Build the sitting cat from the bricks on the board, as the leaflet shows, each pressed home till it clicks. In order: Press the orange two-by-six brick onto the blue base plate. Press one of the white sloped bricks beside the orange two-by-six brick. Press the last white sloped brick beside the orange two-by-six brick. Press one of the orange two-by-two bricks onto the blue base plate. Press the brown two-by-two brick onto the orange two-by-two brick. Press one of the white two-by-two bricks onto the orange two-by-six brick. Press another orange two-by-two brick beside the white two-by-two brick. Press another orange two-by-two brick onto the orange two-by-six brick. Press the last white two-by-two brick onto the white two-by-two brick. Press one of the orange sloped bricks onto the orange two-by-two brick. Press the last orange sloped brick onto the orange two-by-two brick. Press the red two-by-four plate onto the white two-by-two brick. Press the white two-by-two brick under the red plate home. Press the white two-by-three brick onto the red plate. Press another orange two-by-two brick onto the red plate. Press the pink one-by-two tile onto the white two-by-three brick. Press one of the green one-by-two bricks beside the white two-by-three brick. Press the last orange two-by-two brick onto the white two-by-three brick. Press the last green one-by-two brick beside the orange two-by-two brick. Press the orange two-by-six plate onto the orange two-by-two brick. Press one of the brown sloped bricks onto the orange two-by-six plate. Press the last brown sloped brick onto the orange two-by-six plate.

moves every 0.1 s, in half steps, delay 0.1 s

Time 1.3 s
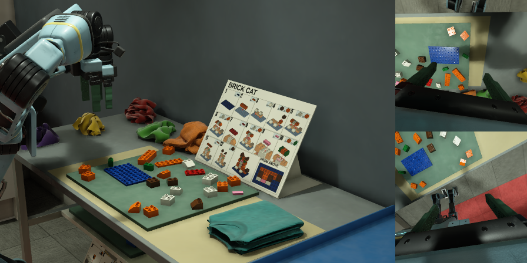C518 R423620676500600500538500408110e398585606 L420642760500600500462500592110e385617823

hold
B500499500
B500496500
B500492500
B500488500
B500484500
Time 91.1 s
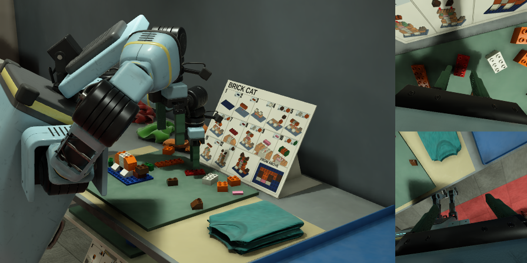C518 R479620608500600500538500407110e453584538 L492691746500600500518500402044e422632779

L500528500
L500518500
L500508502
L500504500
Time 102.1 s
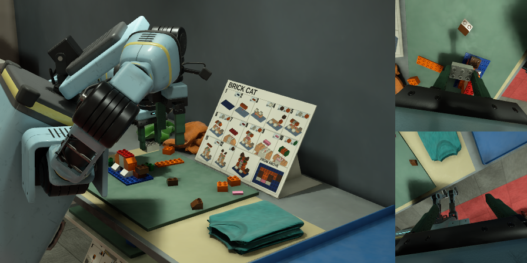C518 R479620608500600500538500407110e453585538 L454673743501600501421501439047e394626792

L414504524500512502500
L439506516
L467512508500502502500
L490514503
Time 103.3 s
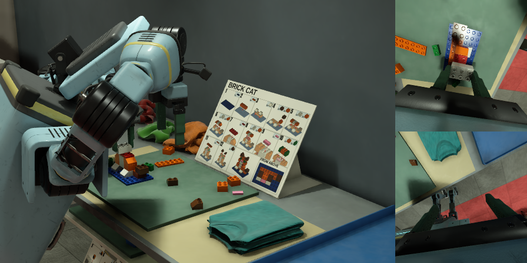C518 R479620608500600500538500407110e453585538 L434677748500600501416500445047e374630795

L500514500e496498500
L500516500
hold
hold
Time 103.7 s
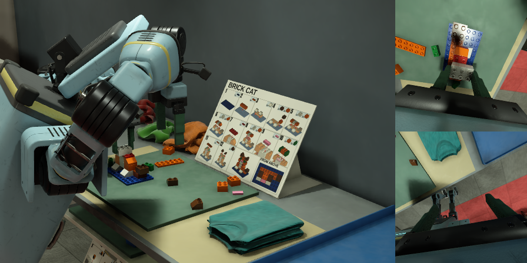C518 R479620608500600500538500407110e453584538 L434679748500600501416501445047e373630795

L500510500
hold
hold
L500506500
L500502500498500500514
L500500500498500500510
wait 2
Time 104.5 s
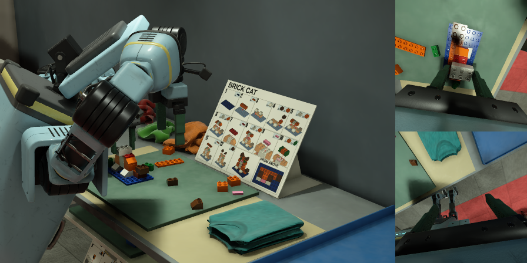C518 R479620608500600500538500407110e453585538 L434679748500600500416500445057e373630795

hold
hold
L500476500
L506452506500500500487
L526454532500494500500
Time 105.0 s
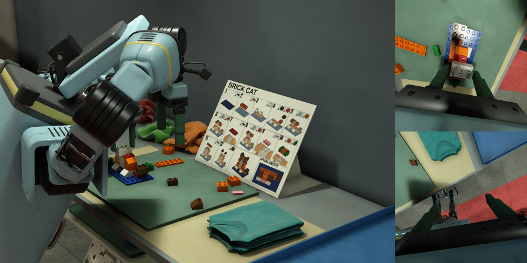C518 R479620608500600500538500407110e453585538 L435673749500600500416500445049e373629795

L548472562500484502500
L562488583500478502500
L568498589502476500500e524496498
L566506585502474500500e526494498
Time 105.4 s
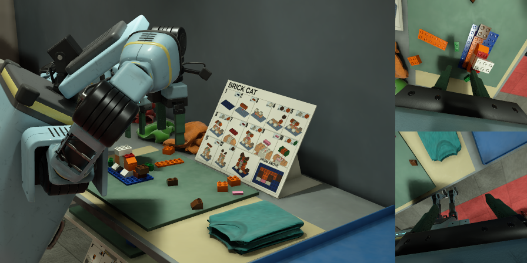C518 R479620608500600500538500407110e453585538 L445670763499600500424499435044e376628795

L564512581502472498500
L564518581502470498500
L560526581502470500500
L557542576500472500500
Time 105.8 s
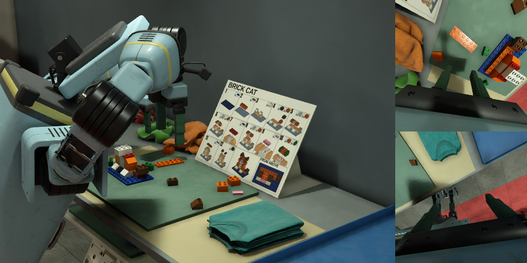C518 R479620608500600500538500407110e453585538 L459672780499600500439499421044e383628794

L551556568502476498500
L536562549502482498500
L520560532502486498500
L509546517
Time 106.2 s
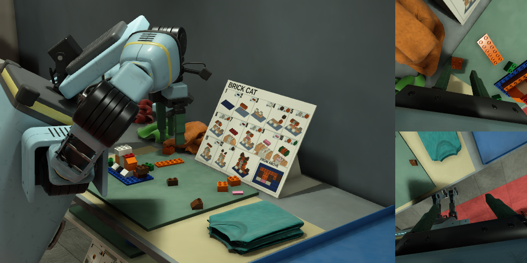C518 R479620608500600500538500407110e453585538 L468684793499600500453499412044e391631793

L504532506500496500500e506502498
L502516502e500500500
hold
hold
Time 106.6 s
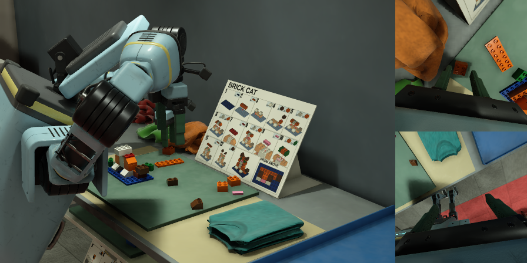C518 R479620608500600499538500407110e453586538 L469690795499600500456499410044e392634793

L502496500
L500504500
L500518502
L500532504
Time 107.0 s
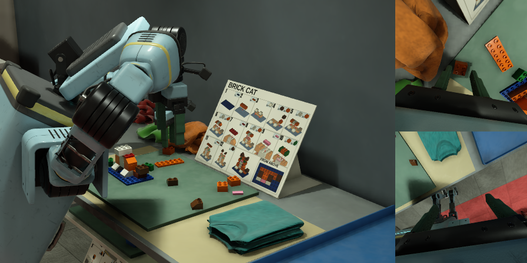C518 R479620608500600500538500407110e453585538 L469690795499600500456500410044e392633793

L500534504
L500526500
L500516500
L500508500
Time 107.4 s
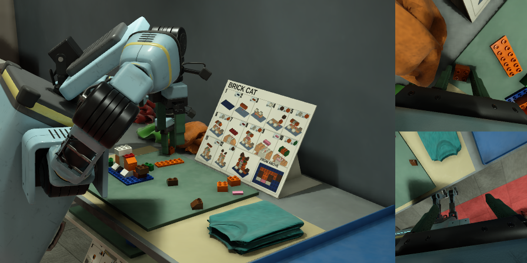C518 R479620608500600500538500407110e453585538 L469697795499600500456499410044e393636793

hold
hold
L500500500500500500460
L500500500500500500460
L500500500500500500460
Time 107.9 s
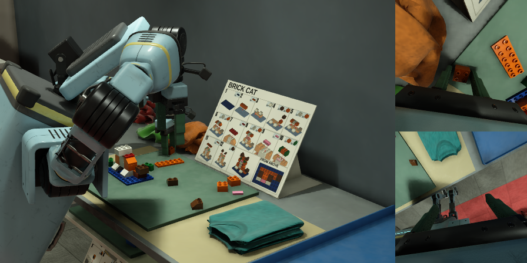C518 R479620608500600500538500407110e453585538 L469697795499600500456499410034e393636793

L500500500500500500490
L500500500500500500490
L500500500500500500490
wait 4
L498474498500504498500
L496448494500508498500
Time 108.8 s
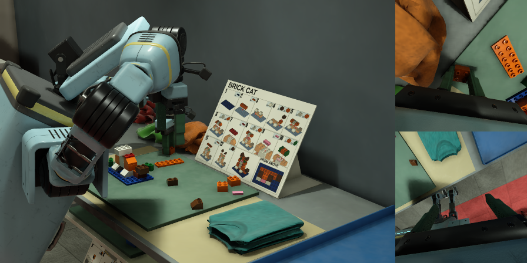C518 R479620608500600500538500407110e453585538 L469697795499600500455499411031e393636793

L487426485500514500500
L474418474500520502500
L459424459500524502500
L446442446500524500500
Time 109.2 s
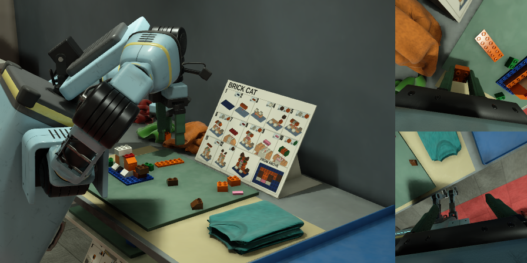C518 R479620608500600500538500407110e453585538 L464679789500600500443500418031e387631794

L436462437500526500500e448488504
L431478433500528502500e450492504
L427490428498528502500e450498502
L423496424498528502500
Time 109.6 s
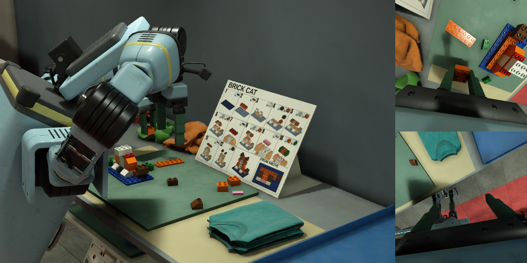C518 R479620608500600500538500407110e453585538 L451673777500600501429501430031e378629795

L423498424498526502500
L429498429500522502500
L442502440498514502500
L457508455498508502500
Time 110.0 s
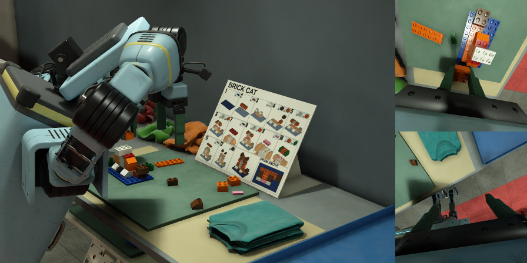C518 R479620608500600500538500407110e453585538 L434672760500600501417501444031e367630795

L478516474
L495524492500502500500
L500520500
L500512500
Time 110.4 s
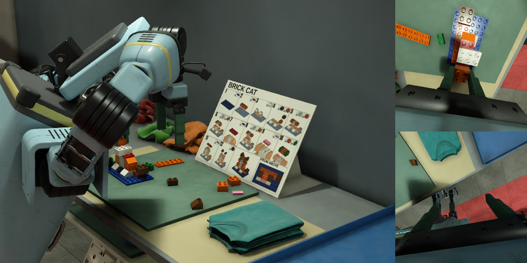C518 R479620608500600500538500407110e453585538 L431676757500600501416500446031e365631795

L500506500
hold
hold
L504506494
L507510488
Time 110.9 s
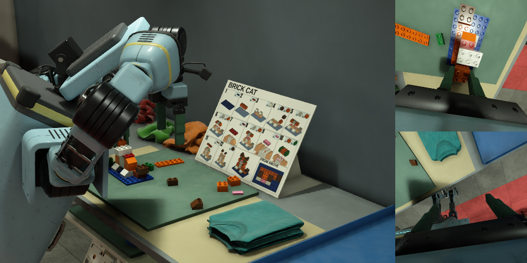C518 R479620608500600500538500407110e453585538 L431677757500600501416500446031e365632795

L505510492
L500510500
L500512502
L500518502
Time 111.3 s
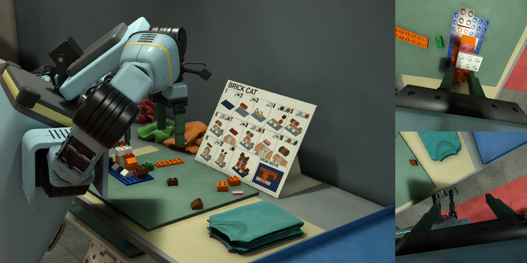C518 R479620608500600500538500407110e453585538 L432679755500600501416500446031e367632795

hold
L498518502
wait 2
L498512502
L498506500
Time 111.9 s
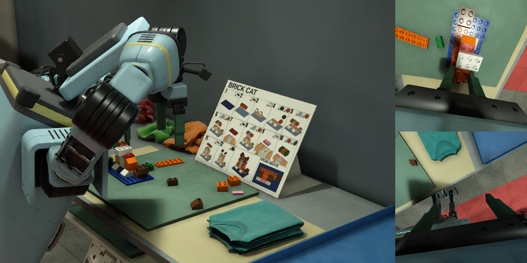C518 R479620608500600500538500407110e453585538 L432679755500600500416501446031e366632795

L496504500
L494506500
L494510500
L498514500
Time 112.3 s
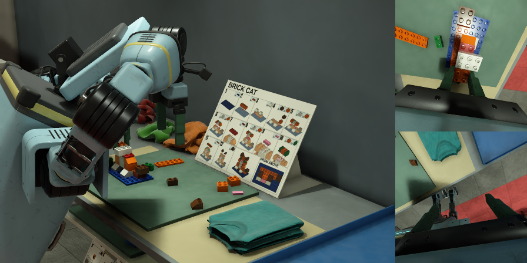C518 R479620608500600500538500407110e453585538 L432679755500600501416501446031e366633795

hold
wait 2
L500506500
L500502500498500502514
L500500500498500502510
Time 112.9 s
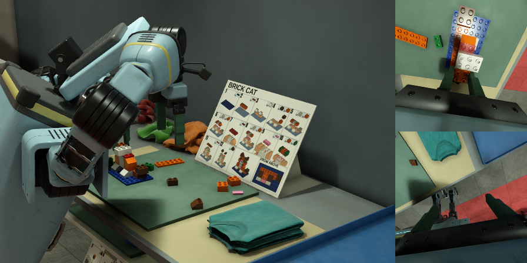C518 R479620608500600500538500407110e453585538 L432680755500600501416500446033e366633795

hold
L500500500
hold
hold
L500472500e500486498
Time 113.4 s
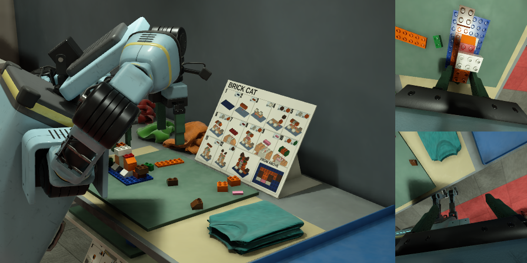C518 R479620608500600500538500407110e453585538 L432680755500600500416500446041e366633795

L508446497e514478499
L547452485502502500500e560474500
L588474470500504500503e603472496
L611488462500506500500
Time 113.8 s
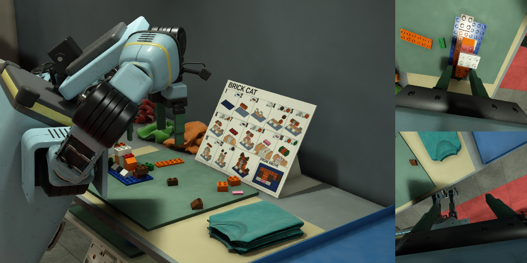C518 R479620608500600499538499407110e453585538 L436672754500600501416500446041e372629795

L615496460500508500500
L615502458500508500500
L615506458500508498500
L615508458500508498500
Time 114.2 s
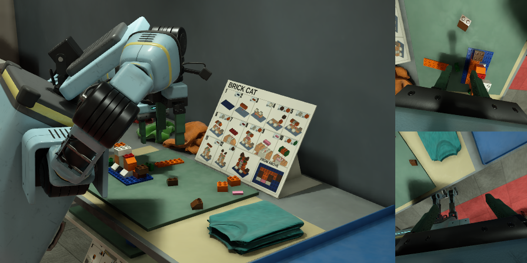C518 R479620608500600499538499407110e453585538 L460670746499600500413499451044e399625790

L615506460500508498500e600494445
L617506461500508498500e597494437
L617506459500508498500e594496429
L618510457500508498500
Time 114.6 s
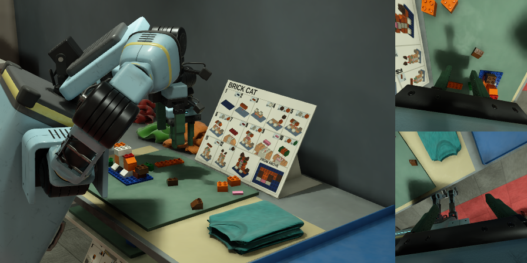C518 R479620608500600499538499407110e453585539 L486672737499600500410499456044e421624778

L617516459500508498500
L611534460500508498500
L601548465500508498500
L574560475
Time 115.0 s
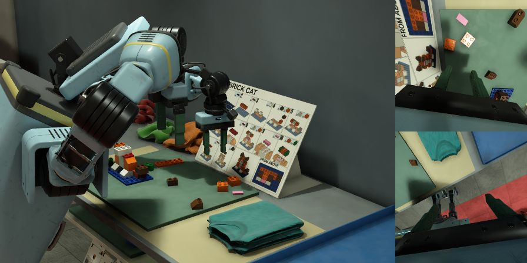C518 R479620608500600499538499407110e453585538 L511675727499600500408499461044e441626759

L545562485502504498500
L522552496
L508538501
L502520502
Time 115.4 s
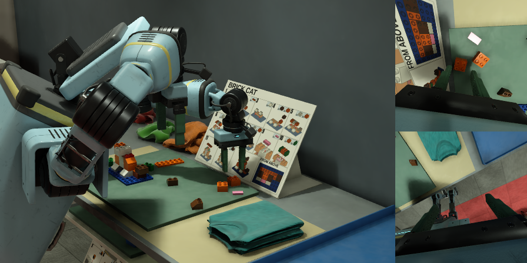C518 R479620608500600499538499407110e453585538 L522688723499600501407500465044e449633746

hold
hold
hold
L500516502
L500532502500498500500
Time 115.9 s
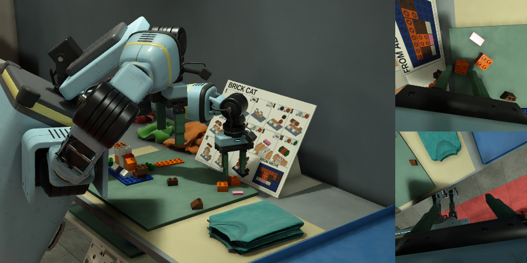C518 R479620608500600500538500407110e453585538 L522690723500600501407500464044e449634746

L498534502
L500524500
L500514500
L500506500
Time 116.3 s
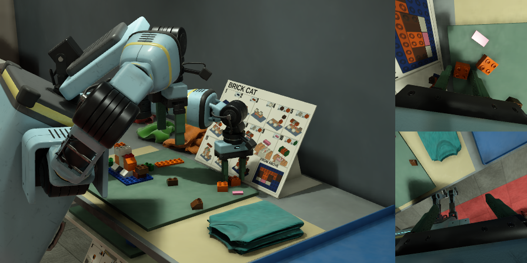C518 R479620608500600500538500407110e453585538 L522697724500600501407500464044e449637746

L500502500
L500502500500500500460
L500500500500500500460
L500500500500500500463
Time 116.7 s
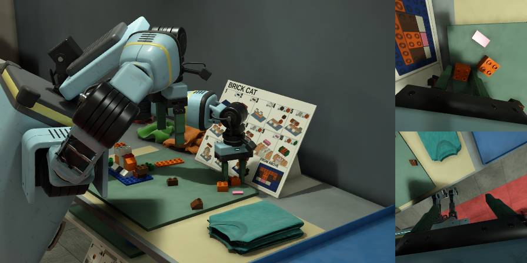C518 R479620608500600500538500407110e453585538 L522697724500600501407500464037e449638746

hold
hold
hold
L496470500
L488440503500498500500
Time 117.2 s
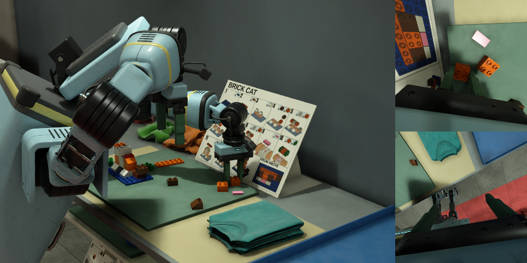C518 R479620608500600500538500407110e453585538 L522695724500600501407500464031e448636747

L463416507500496500500
L435412513500494500500
L408422521498492500500
L392444526498492502500e429464591
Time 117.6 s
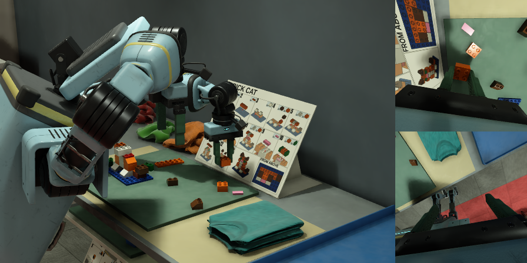C518 R479620608500600500538500407110e453585538 L509677726501600501409501460031e439627761

L382468527500490502500e422472584
L380484525500490502500
L378492525500490504500
L378494527500490502500
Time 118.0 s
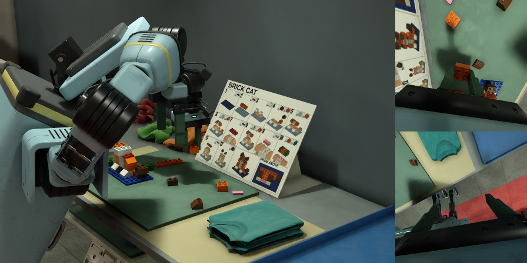C518 R479620608500600500538500407110e453585538 L487672731501600501411501454031e426623774

L378500525498492502500
L378502523498492502500
L376502525500492502500
L380502527500494502500e395506536
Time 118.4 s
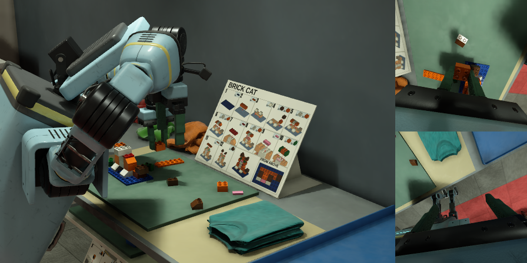C518 R479620608500600500538500407110e453585538 L460672737501600501414501449031e406624787

L402504523500496504500e408502527
L429508517500496502500
L461516509500498502500
L488522503
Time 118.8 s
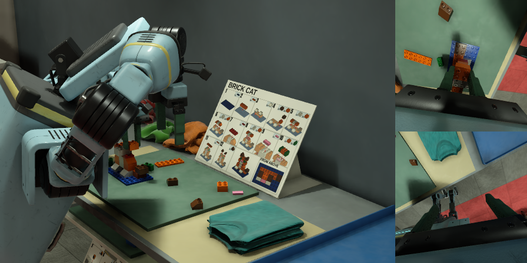C518 R479620608500600500538500407110e453586538 L441674741501600501416501446031e385626794

L500520500
L500512500
L498506500
hold
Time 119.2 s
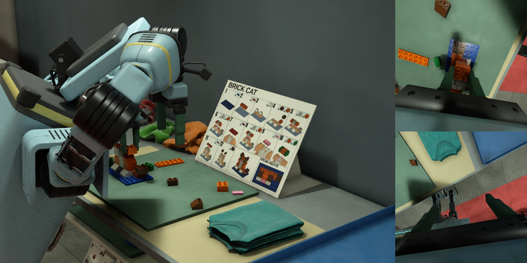C518 R479620608500600500538500407110e453586539 L441677741500600501416500446031e385628794

hold
L497506508
L495510512
L495510508
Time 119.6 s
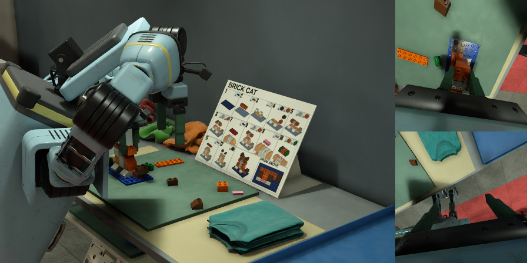C518 R479620608500600500538500407110e453586539 L440678743500600500416500446031e383629794

L500510504
L502512500
L502514500
hold
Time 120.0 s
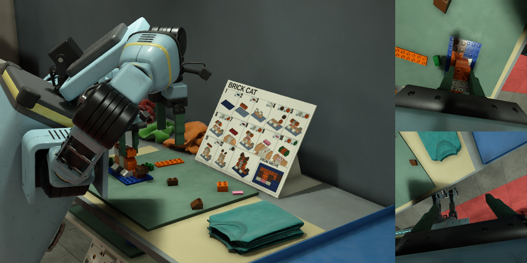C518 R479620608500600500538500407110e453586539 L440680743500600501416500446031e383629794

hold
L500504500
L500500500500500500514
L500500500500500500510
hold
